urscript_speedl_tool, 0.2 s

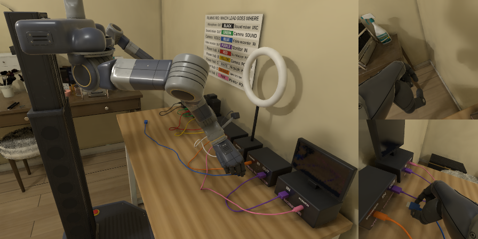R 223 515 645, 37 92 12, 32 -1 -95, 6, tips 16 31 125, 17 59 126, 6 45 62, -10 43 56, -22 42 51. L -110 465 1475, 30 95 12, 38 0 -93, 9, tips 17 -30 107, 17 -65 108, 7 -43 74, -10 -40 66, -21 -39 60. Base. Camera 567, 0 43 91, 100 0 0

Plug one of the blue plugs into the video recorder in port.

speedl(in_tool([0.042, -0.001, 0.031, 0.08, 0.00, -0.10]), a=5) # right
rq_move(255) # right
set_thumb([0.000, 0.000, 0.000]) # right
set_index([0.000, 0.000, 0.000]) # right
set_middle([0.000, 0.000, 0.000]) # right
set_ring([0.000, 0.000, 0.000]) # right
set_little([0.000, 0.000, 0.000]) # right
speedl(in_tool([0.000, 0.000, 0.000, 0.00, 0.00, 0.00]), a=5) # left
rq_move(230) # left
set_thumb([0.000, 0.000, 0.000]) # left
set_index([0.000, 0.000, 0.000]) # left
set_middle([0.000, 0.000, 0.000]) # left
set_ring([0.000, 0.000, 0.000]) # left
set_little([0.000, 0.000, 0.000]) # left
set_base([0.000, 0.000, 0.00])
